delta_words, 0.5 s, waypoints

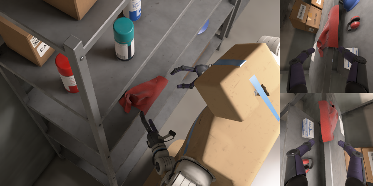R 166 1613 778, -93 37 -9, -37 -85 36, 66, tips 0 -41 146, 0 41 147. L 30 1605 593, -30 25 92, 44 89 -10, 65, tips 0 41 146, 0 -41 146. Camera 2578, 0 91 40, 100 0 0

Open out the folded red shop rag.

R right 4 down 28 away 3 tipaway 21 ccw 6 tipleft 13 open 1t500500500i500500500 L right 8 down 35 near 4 tipnear 2 cw 12 tipleft 22 open 1t500500500i500500500
